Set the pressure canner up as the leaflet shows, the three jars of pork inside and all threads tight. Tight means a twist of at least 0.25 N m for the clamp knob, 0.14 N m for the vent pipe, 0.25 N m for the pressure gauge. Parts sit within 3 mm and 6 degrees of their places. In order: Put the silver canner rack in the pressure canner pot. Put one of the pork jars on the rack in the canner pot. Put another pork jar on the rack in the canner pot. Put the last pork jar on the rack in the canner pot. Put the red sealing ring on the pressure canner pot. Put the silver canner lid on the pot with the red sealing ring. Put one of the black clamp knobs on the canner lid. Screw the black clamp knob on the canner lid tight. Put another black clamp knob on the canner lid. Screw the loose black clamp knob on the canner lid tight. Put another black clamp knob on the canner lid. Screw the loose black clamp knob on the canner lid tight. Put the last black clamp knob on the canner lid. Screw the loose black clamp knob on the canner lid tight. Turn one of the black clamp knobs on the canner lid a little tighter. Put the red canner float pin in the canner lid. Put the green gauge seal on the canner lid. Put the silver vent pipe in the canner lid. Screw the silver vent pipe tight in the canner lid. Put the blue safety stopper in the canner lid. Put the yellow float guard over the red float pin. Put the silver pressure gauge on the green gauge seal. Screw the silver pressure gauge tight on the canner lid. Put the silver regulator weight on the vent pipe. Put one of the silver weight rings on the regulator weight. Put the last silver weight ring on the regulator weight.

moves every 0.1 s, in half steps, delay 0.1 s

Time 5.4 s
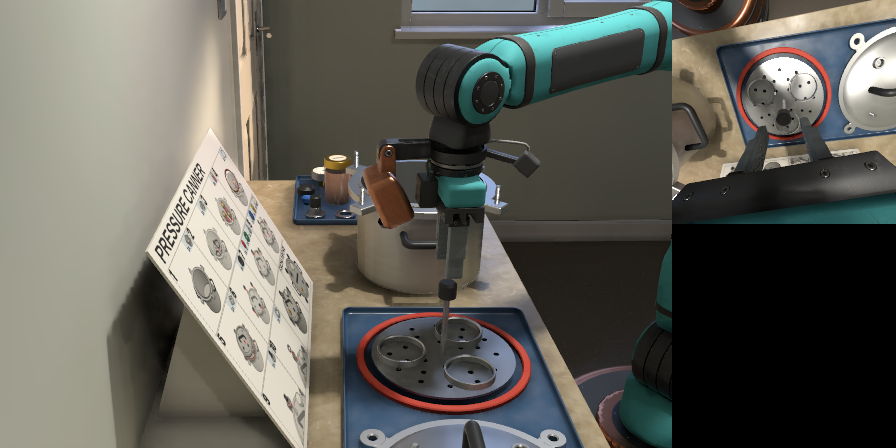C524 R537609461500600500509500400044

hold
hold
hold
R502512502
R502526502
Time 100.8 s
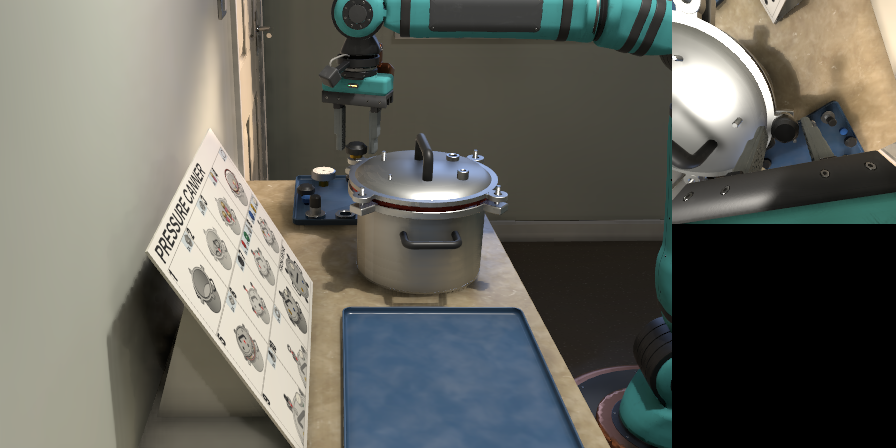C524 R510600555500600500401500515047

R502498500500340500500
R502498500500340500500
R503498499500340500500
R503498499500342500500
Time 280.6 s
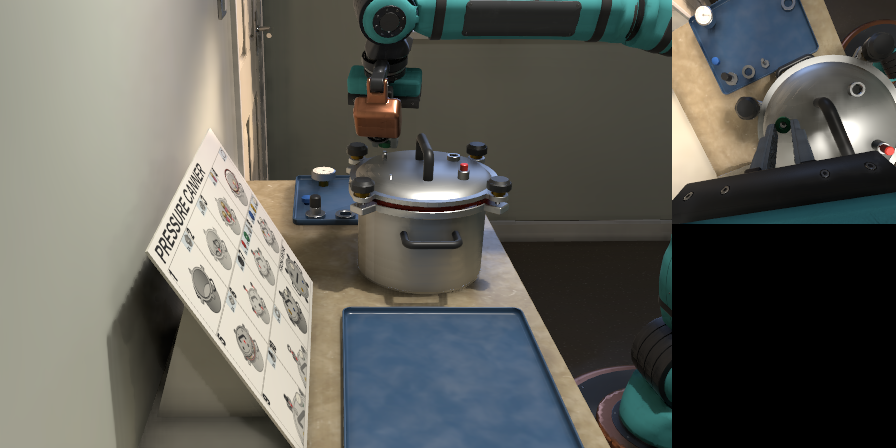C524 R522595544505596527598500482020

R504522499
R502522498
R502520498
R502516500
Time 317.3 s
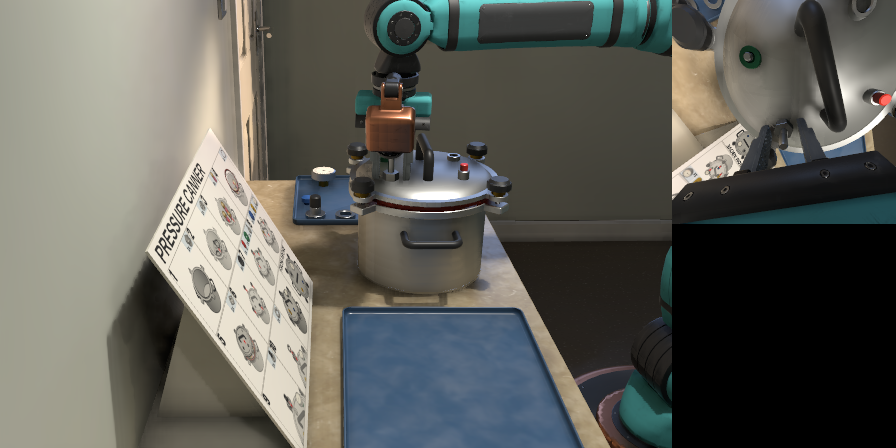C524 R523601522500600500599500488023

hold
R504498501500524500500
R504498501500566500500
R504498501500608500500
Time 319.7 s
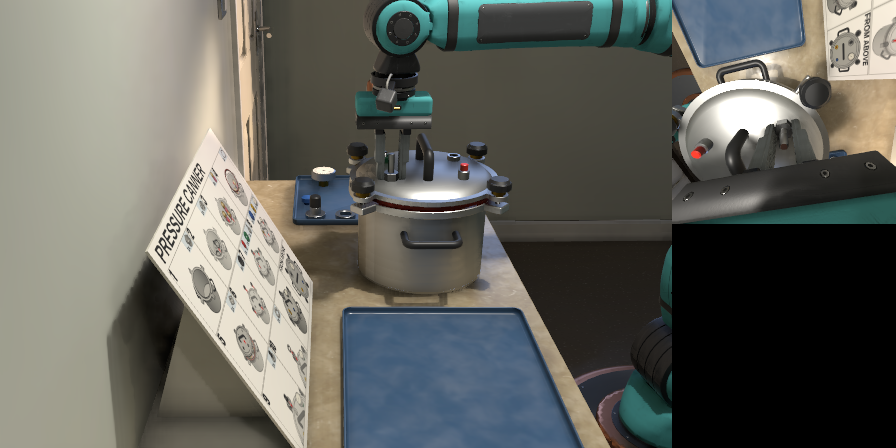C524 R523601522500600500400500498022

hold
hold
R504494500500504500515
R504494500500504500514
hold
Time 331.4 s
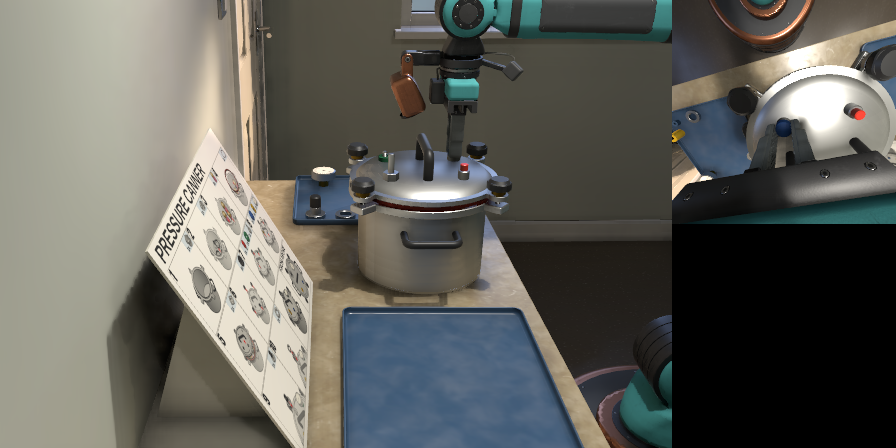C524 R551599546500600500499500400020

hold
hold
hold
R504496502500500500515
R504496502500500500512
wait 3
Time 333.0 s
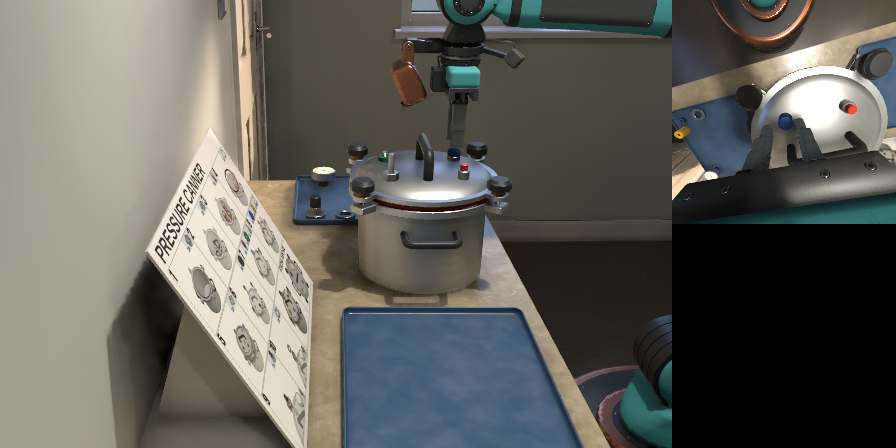C524 R551591547500600500499500400038

R493462586
R489494614
R487518632
R487534640
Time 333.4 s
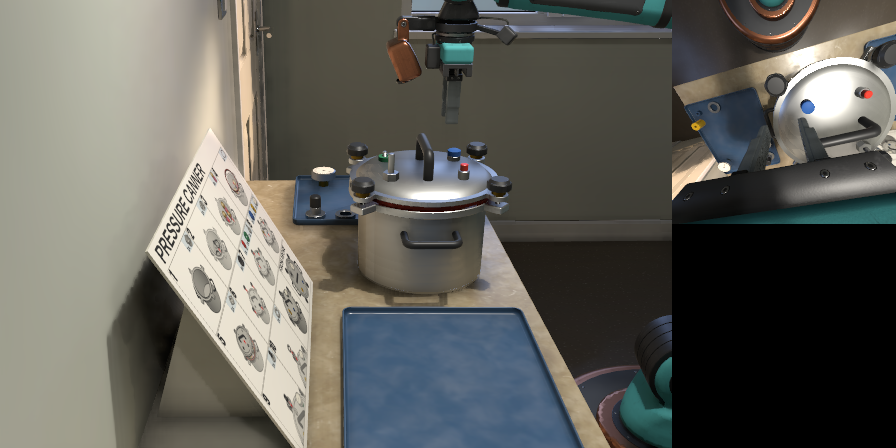C524 R549588561500600499499499400039

R489544644
R489550644
R489552642
R487552642
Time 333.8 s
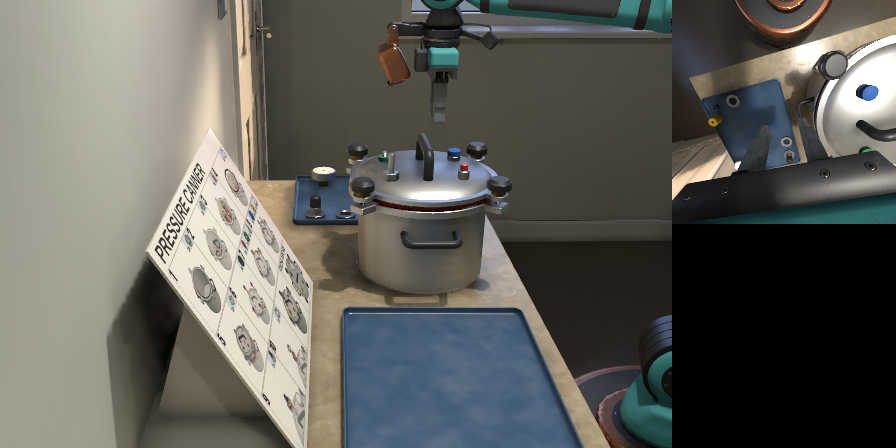C524 R547595583500600499499499400039

R485554642
R485554642
R485558642
R485562640
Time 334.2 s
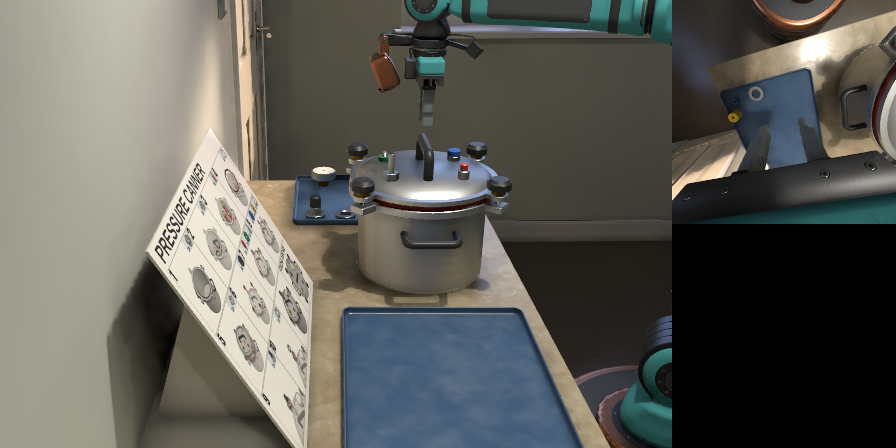C524 R544603604500600499499499400039

R485570636
R487578632
R489588624
R491598604
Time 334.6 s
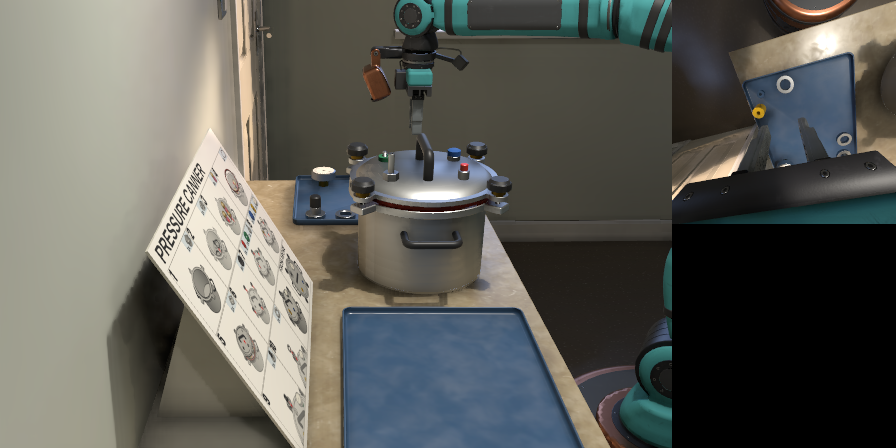C524 R542614624500600499499499400039

R495604578
R496594548
R500576526
R502548510
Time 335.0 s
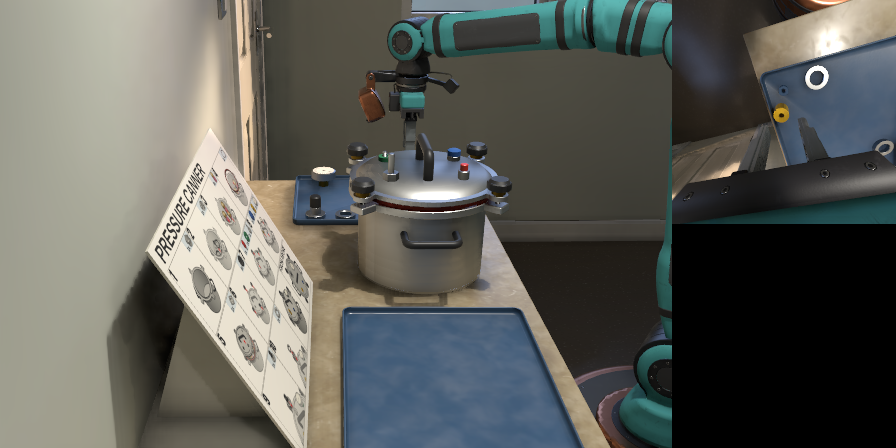C524 R541629634500600499499499400039

R502524502
hold
hold
hold
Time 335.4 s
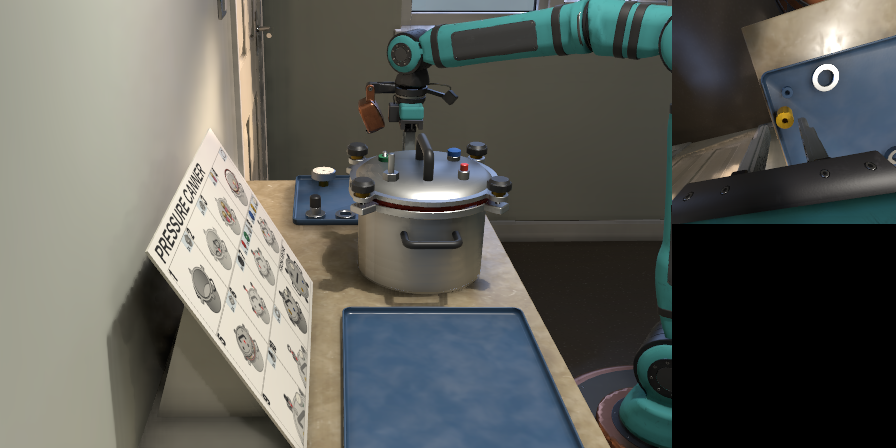C524 R541632634500600500499500400039

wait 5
R502496496
hold
hold
R502518496
R502536496
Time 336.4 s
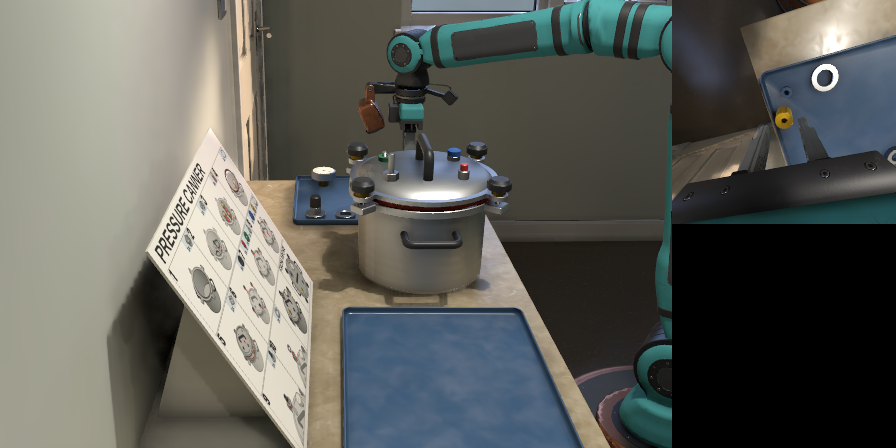C524 R541632634500600500499500400039

R502550496
R502550496
R502536496
hold
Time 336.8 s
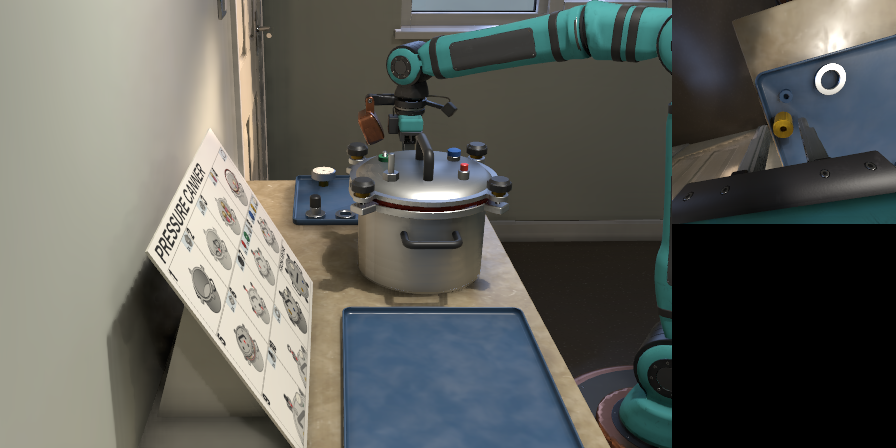C524 R541640634500600500499500400039

hold
hold
R502498498500500500461
hold
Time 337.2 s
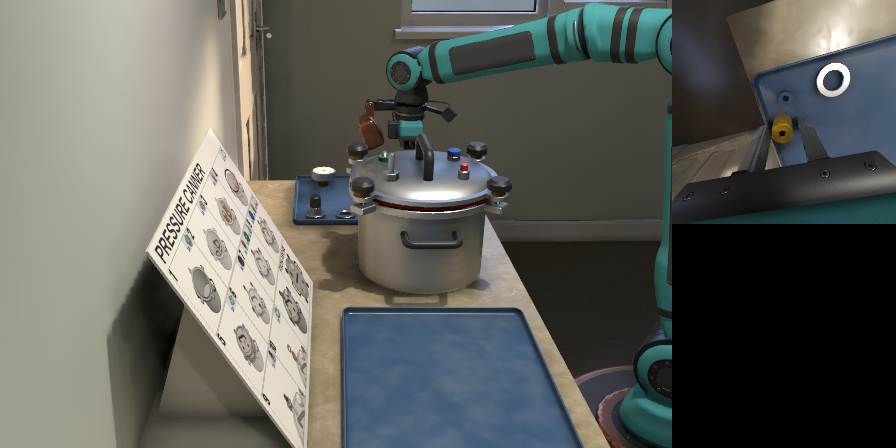C524 R541641634500600500499500400036

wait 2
R502494498
R504476498
R504454498
R504428498
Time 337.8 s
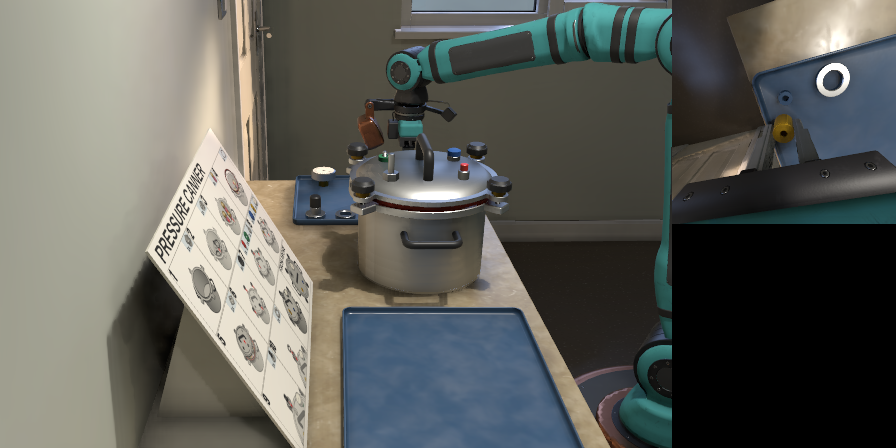C524 R541640633500600500499500400026

R502410498
R502412498
R502422498
R504448498
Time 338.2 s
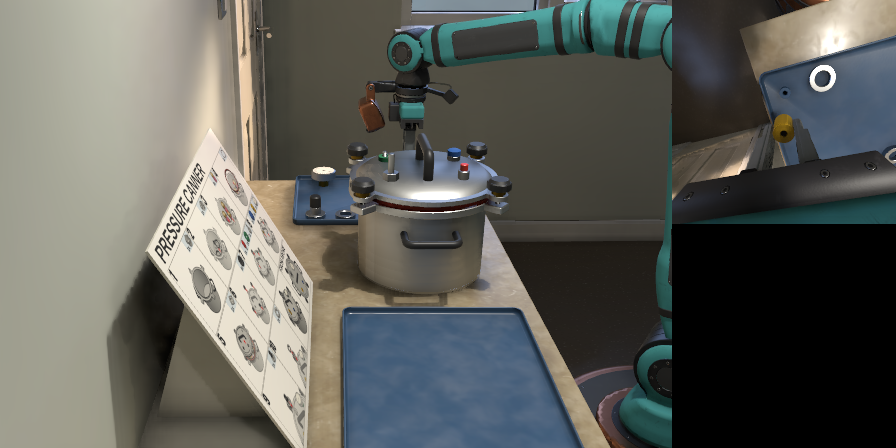C524 R541628633500600500499500400026

hold
hold
hold
hold
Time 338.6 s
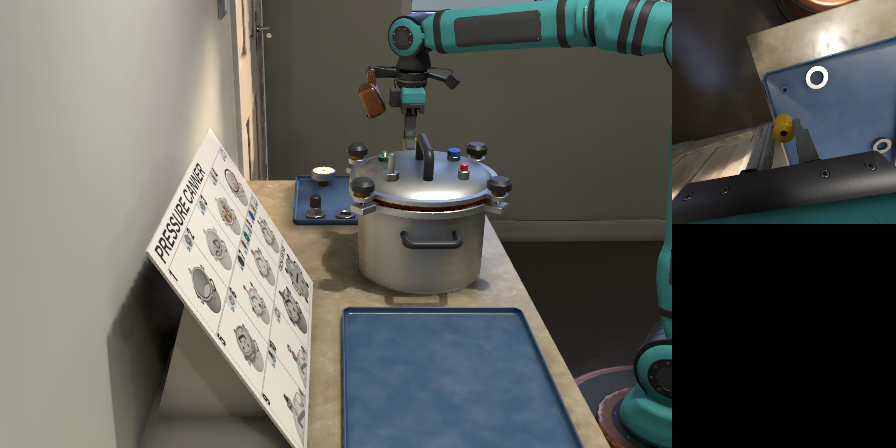C524 R541623633500600500499500400026

R502496498
R502494494
R504486476502496500500
R506474450502490500500
R510458412502482500500
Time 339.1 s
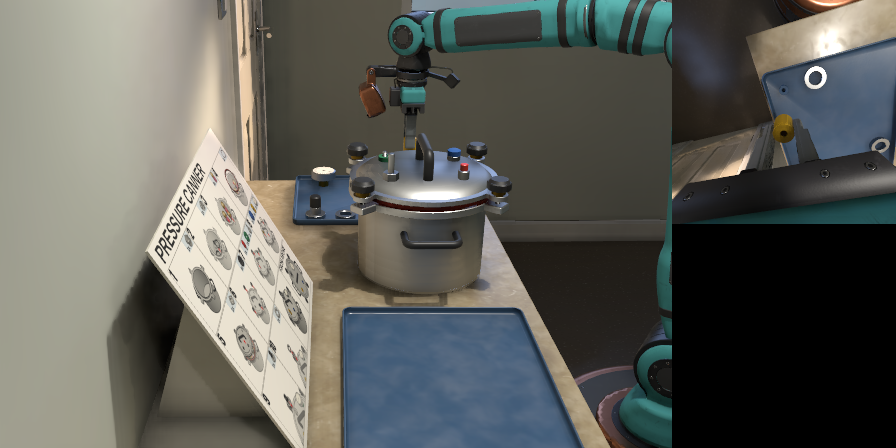C524 R541622631500600500501500400026

R513446382500478500500
R516436362500474500500
R519432353498472500500
R520430351498470500500
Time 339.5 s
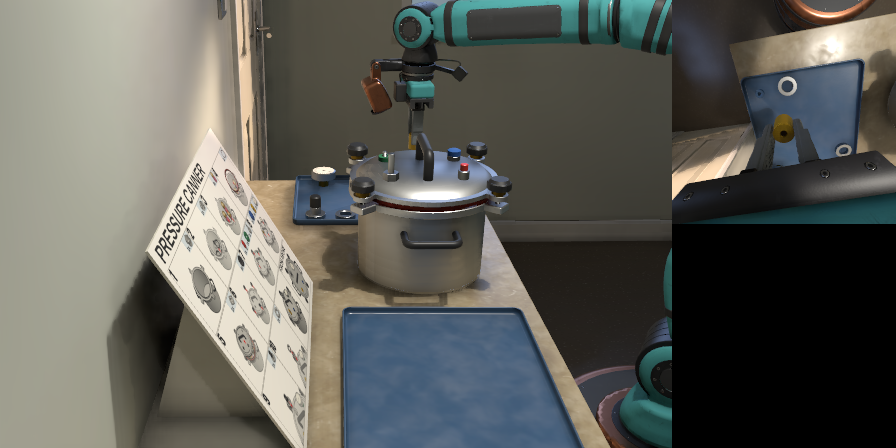C524 R543614613500600501513501401026

R520426351498470502500
R517426353498470502500
R517424352498470502500
R517426350498472500500
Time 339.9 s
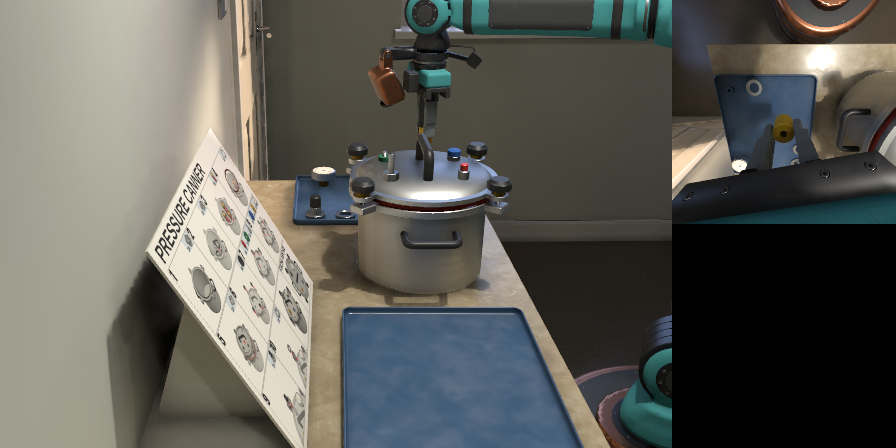C524 R545603591500600501528501404026

R518428349498472499500
R515430349498472499500
R512430349498470499500
R511430349498470499500
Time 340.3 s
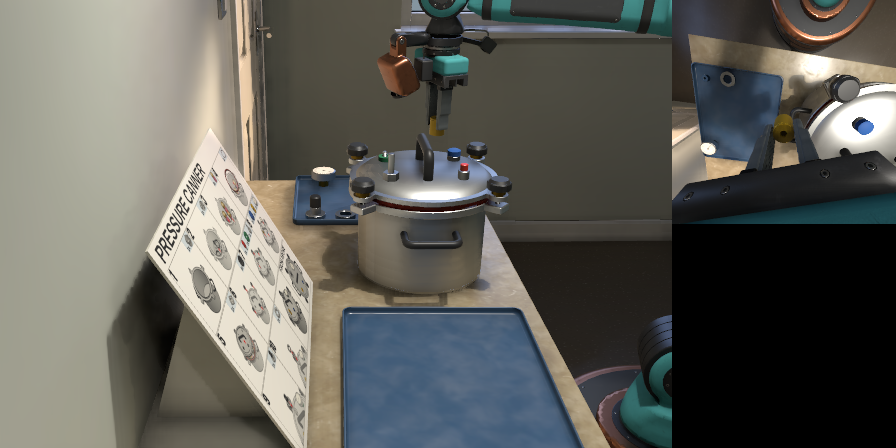C524 R547593569500600501542501409026

R513430349498470499500
R515432348498470499500
R515436348497470501500
R515450347497472501500
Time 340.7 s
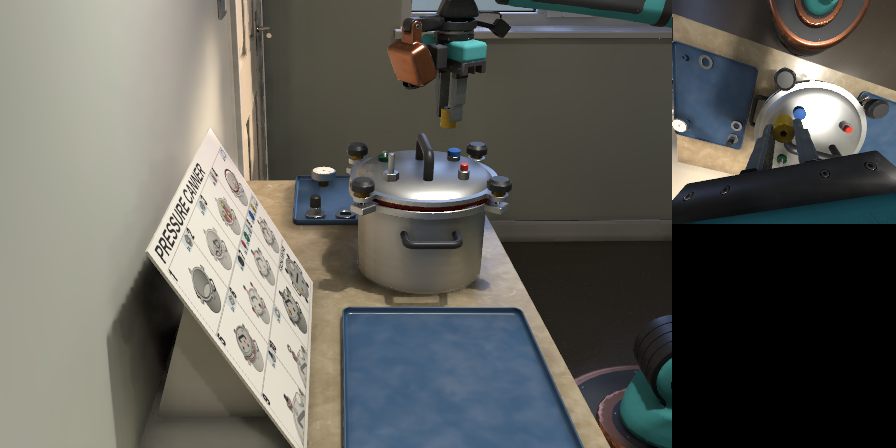C524 R549583547500600501556501417026

R515468353497472501500
R512502375498474499500
R511534402498478499500
R508556438498484499500
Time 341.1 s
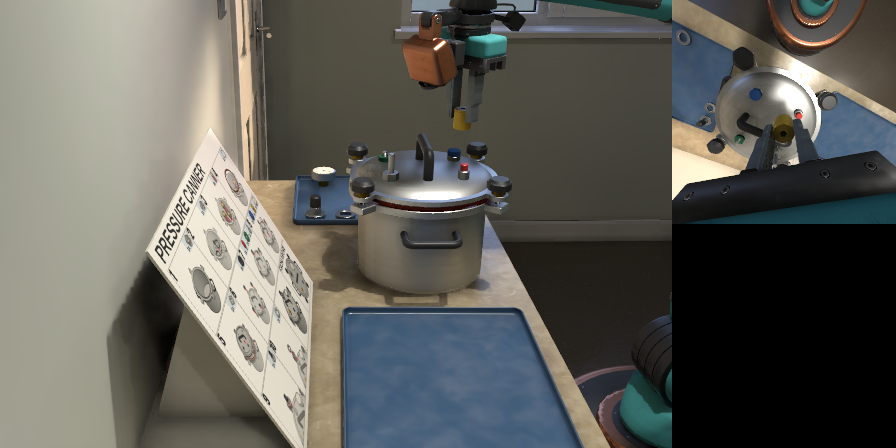C524 R551581527500600501567501426026

R505560467
R504546487499494501500
hold
hold
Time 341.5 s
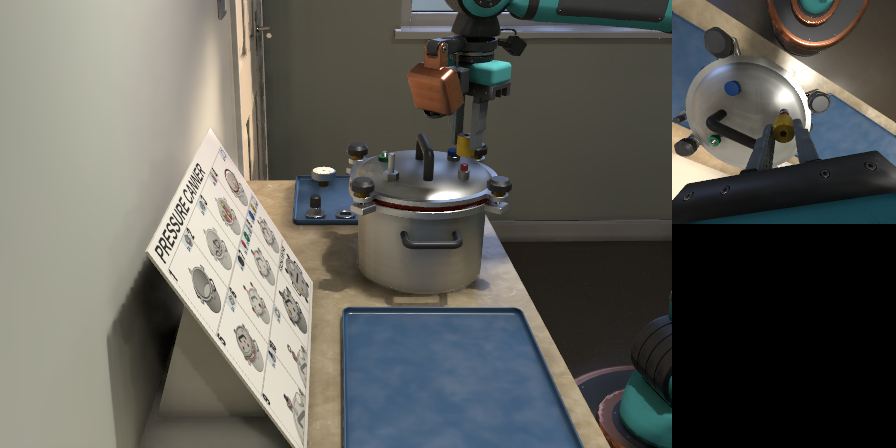C524 R551589523500600500570500429026

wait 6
R501498501
hold
hold
R501506501
R503514500
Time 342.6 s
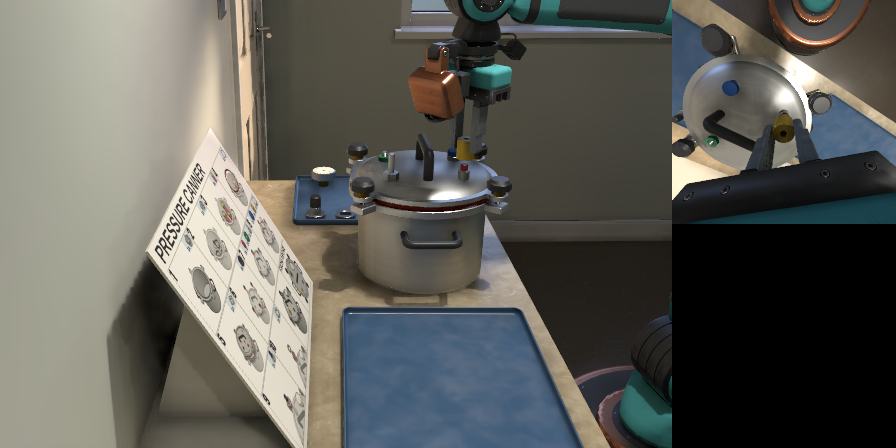C524 R551589523500600500570500429026

R501522499
R501524499
R503526500
R504528501
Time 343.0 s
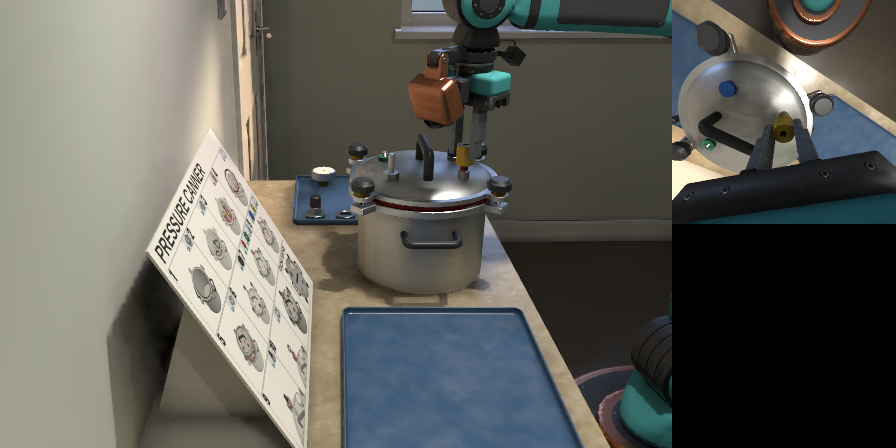C524 R551593523500600500570500429026

R503526503
R501522501
R501520501
R503518500
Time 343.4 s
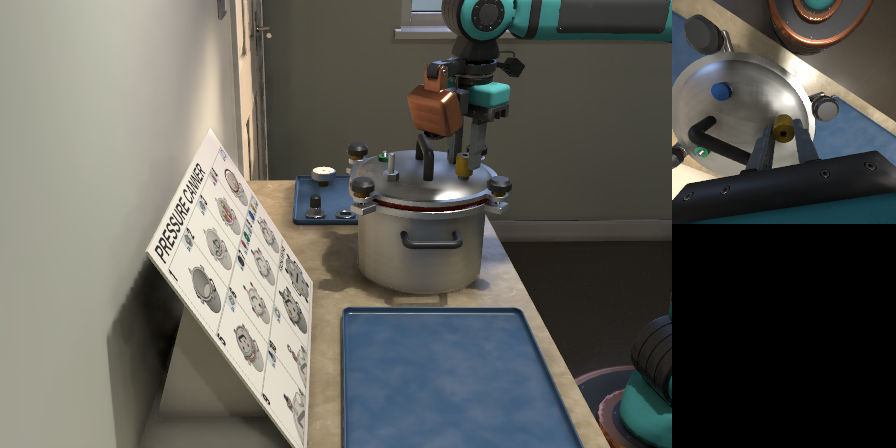C524 R551597523500600500570500429026

hold
hold
hold
R503502500
R503498500
R503496500
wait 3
R503496500500500500514
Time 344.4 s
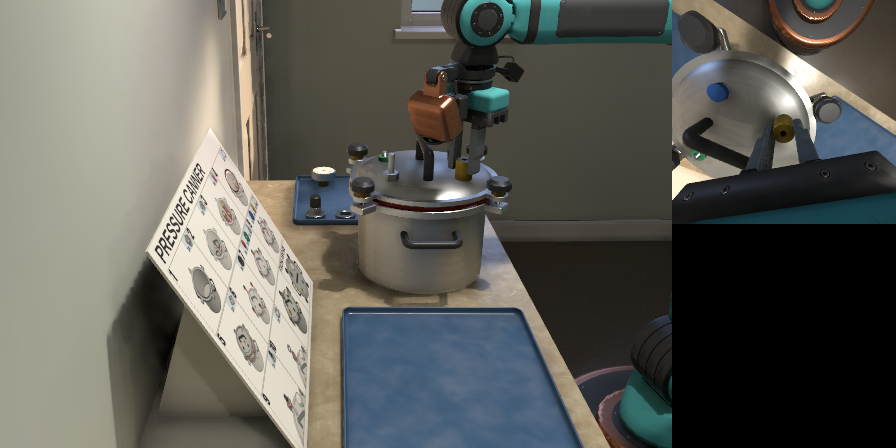C524 R551598523500600500570500429026

R503496500500500500511
hold
R501498501
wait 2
R503476500
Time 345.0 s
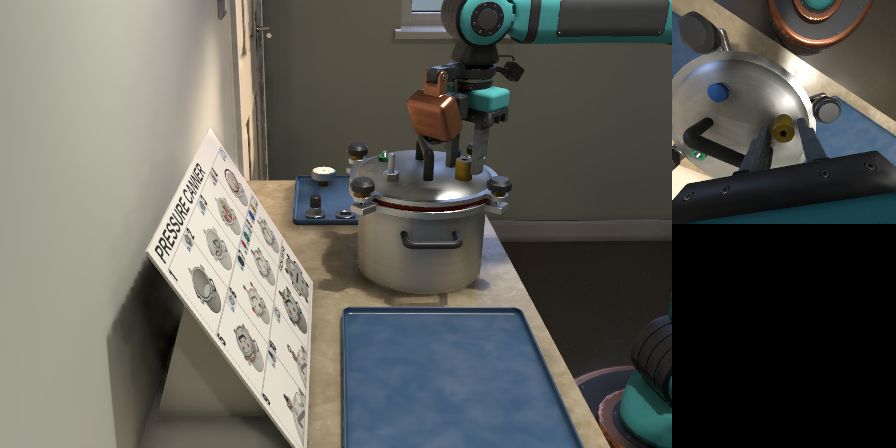C524 R551597523500600500570500429037

R501452501
R500420503500496500500
R496400510500490500527
R486398531500480500500
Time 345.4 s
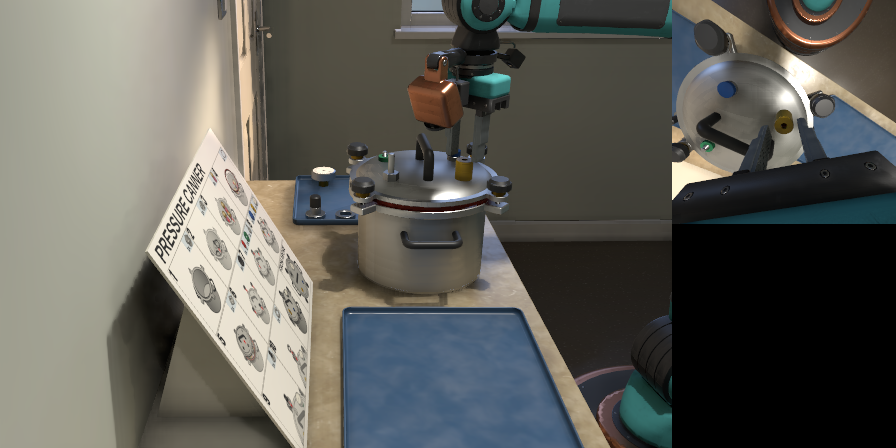C524 R551589523500600500571500430037

R474410556500472500500
R456440591500464500500
R441470615500458500500
R434496629502456499500
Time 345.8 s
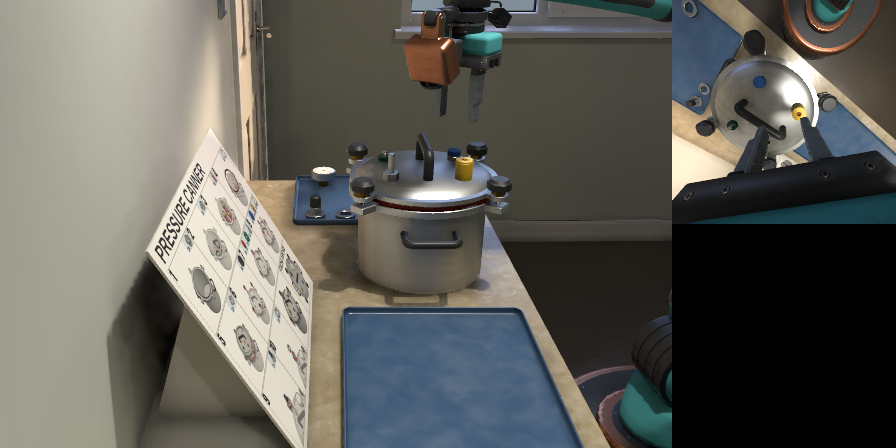C524 R545578533500600500582500442064

R431516632502454499500
R433530631502452499500
R433536632500452500500
R435542632500452500500
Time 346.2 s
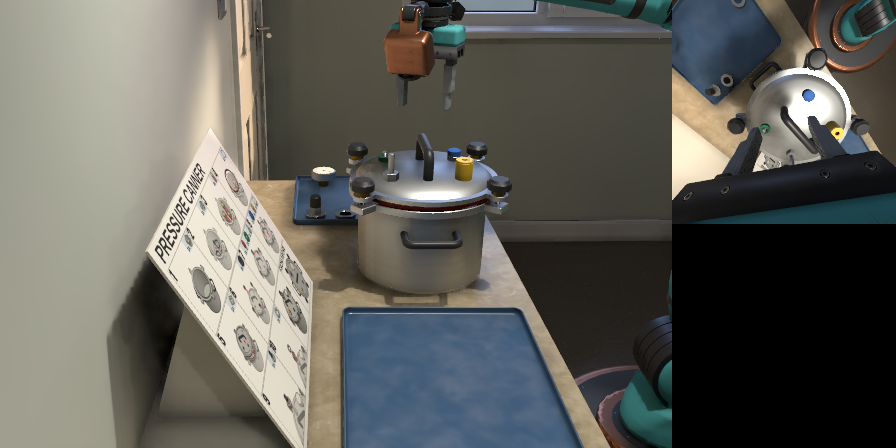C524 R535581553500600499593500464064

R434544633503452501500
R434544635503452501500
R432544637502452501500
R430544635502452500500
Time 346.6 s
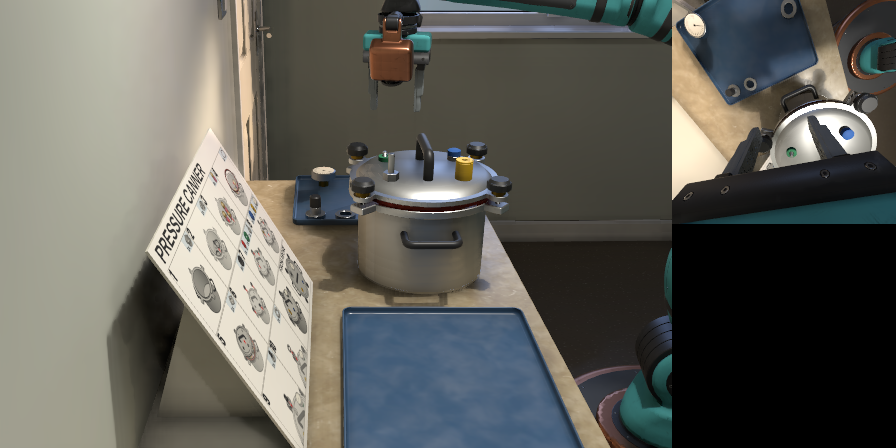C524 R525587572500600499599500488064

R430546636502452500500
R430548635502452500500
R432548636502452500500
R433552634502452500500
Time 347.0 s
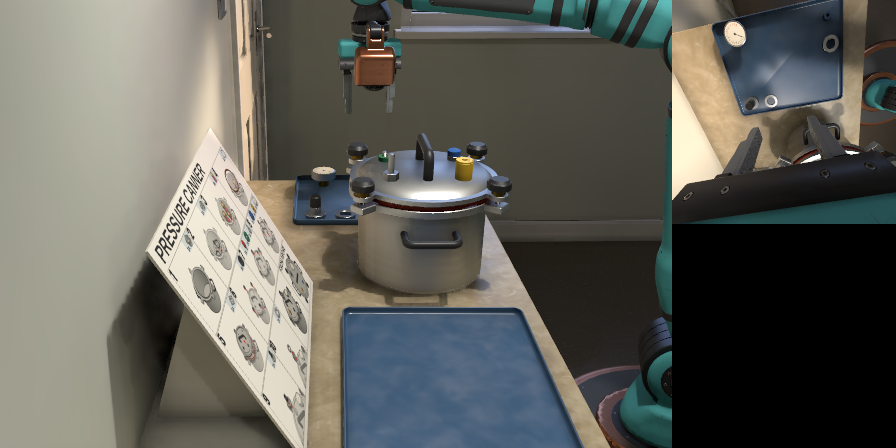C524 R514594593500600500599500513064

R433556631502452500500
R435564626502452500500
R438572620502452500500
R441586611502452501500
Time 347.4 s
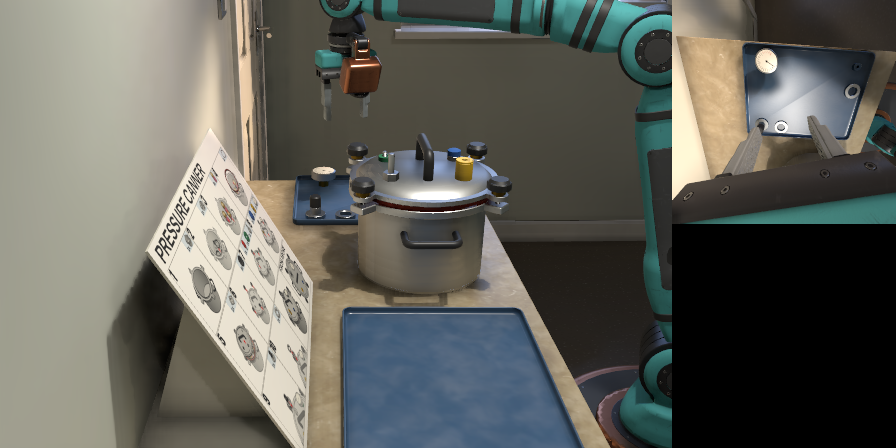C524 R504603612501600500593499537064

R445598601502452501500
R455612583500454500500
R467618564500456500500
R480606539500466500500
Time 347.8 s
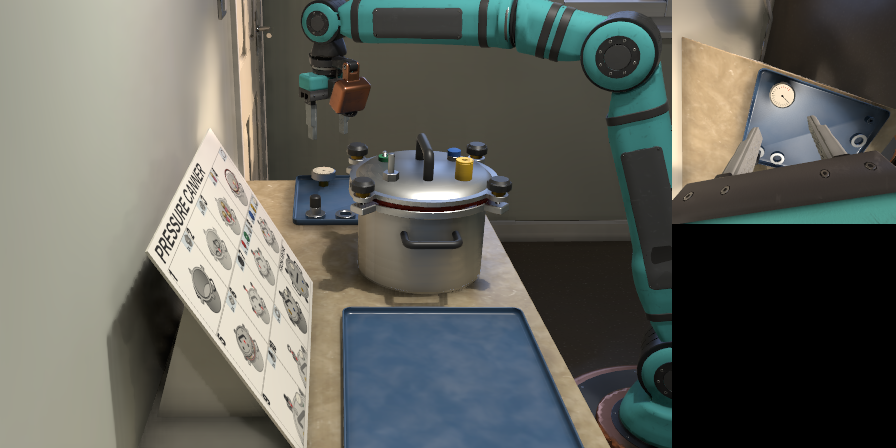C524 R496619626501600500581500558064

R490584520502476501500
R498552509
hold
R502508501
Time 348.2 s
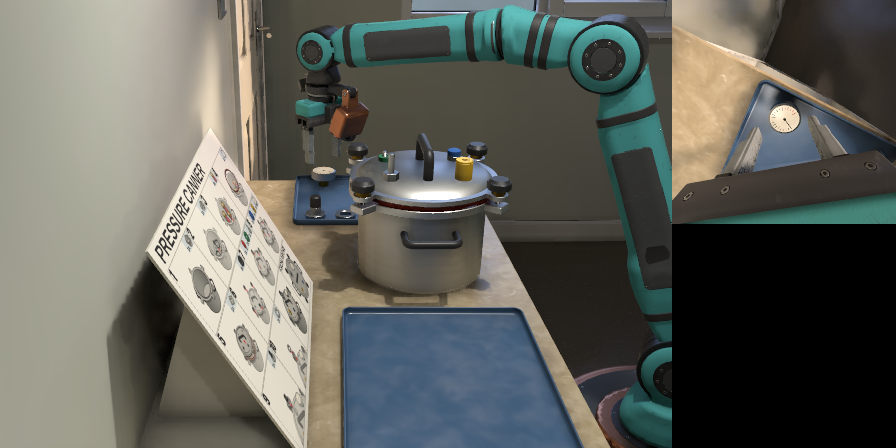C524 R495630629500600500575500566064

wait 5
R503496497
hold
hold
R504514496
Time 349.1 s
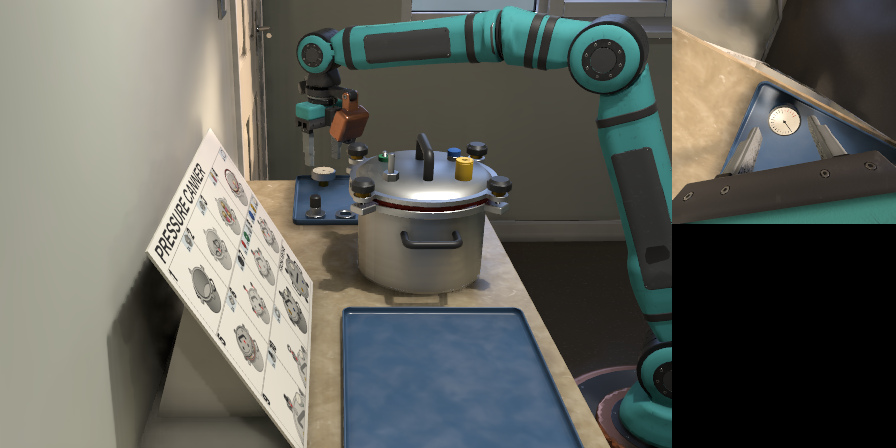C524 R495631629500600500575500566064

R505532497
R505546497
R504544498
R501532499
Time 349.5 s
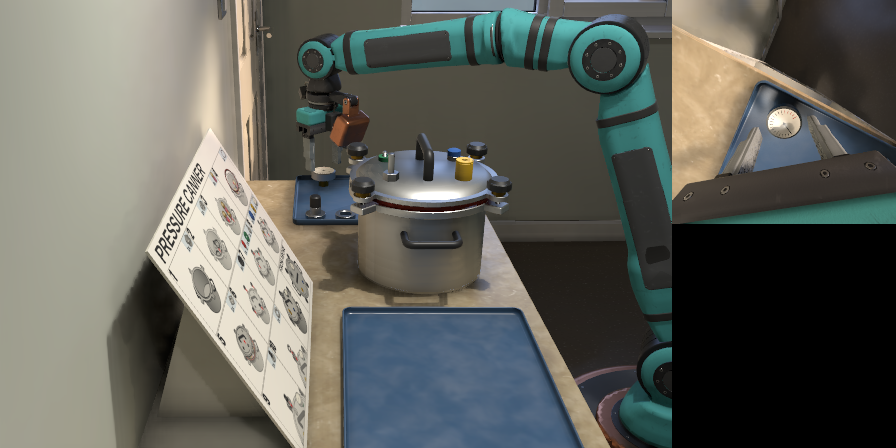C524 R495635629500600500575500566064

R501516499
hold
hold
R503498497499500501460
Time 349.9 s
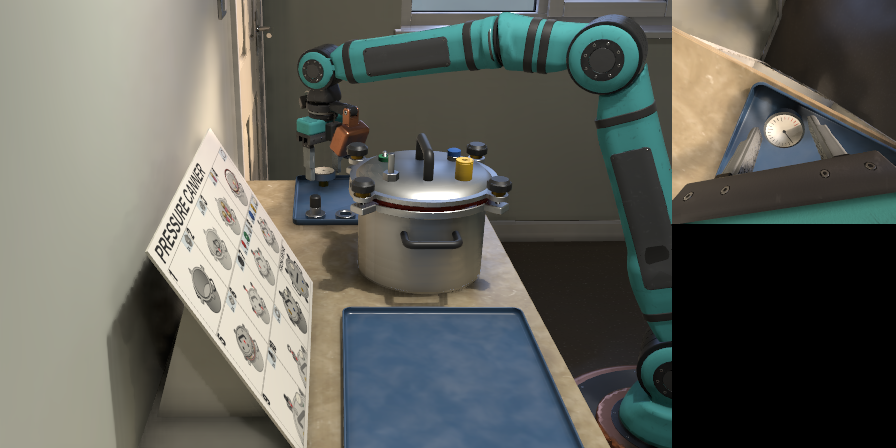C524 R495639629500600500575500566064

R503496497499500501460
R503496500500500500460
R503496500500500500490
R503494500500500500490
